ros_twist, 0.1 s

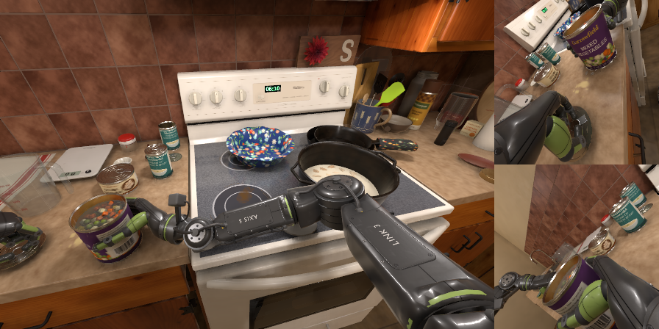R 462 224 78, -18 98 -5, 98 18 2, 96, tips 17 -10 123, 21 106 123, 4 100 126, -12 103 122, -28 105 101. L 479 422 12, 1 -1 -100, -63 77 -1, 4, tips 18 -33 106, 18 -59 108, 7 -43 67, -10 -41 60, -22 -41 55. Camera 108 -17 450, 79 -19 -58, -23 -97 0

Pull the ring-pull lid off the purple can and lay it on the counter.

right_twist: {linear: {x: 0.000, y: 0.000, z: 0.000}, angular: {x: 0.00, y: 0.00, z: 0.00}}
right_gripper: {position: 0.083}
right_thumb: {thumb_x: 0.000, thumb_y: 0.000, thumb_z: 0.000}
right_index: {index_x: 0.000, index_y: 0.000, index_z: 0.000}
right_middle: {middle_x: 0.000, middle_y: 0.000, middle_z: 0.000}
right_ring: {ring_x: 0.000, ring_y: 0.000, ring_z: 0.000}
right_little: {little_x: 0.000, little_y: 0.000, little_z: 0.000}
left_twist: {linear: {x: 0.000, y: 0.003, z: -0.045}, angular: {x: 0.02, y: -0.04, z: 0.04}}
left_gripper: {position: 0.000}
left_thumb: {thumb_x: 0.000, thumb_y: 0.000, thumb_z: 0.000}
left_index: {index_x: 0.000, index_y: 0.000, index_z: 0.000}
left_middle: {middle_x: 0.000, middle_y: 0.000, middle_z: 0.000}
left_ring: {ring_x: 0.000, ring_y: 0.000, ring_z: 0.000}
left_little: {little_x: 0.000, little_y: 0.000, little_z: 0.000}
